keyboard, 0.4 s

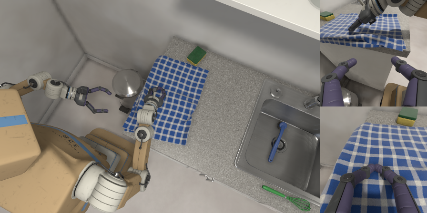R 9 1032 410, 25 57 78, 95 0 -31, 0, tips 0 -4 146, 0 7 148. L -244 981 322, 88 47 -9, -10 0 -99, 72, tips 0 45 146, 0 -44 147. Camera 1956, 1 96 29, 100 -1 0

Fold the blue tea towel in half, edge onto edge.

R> a16 w5
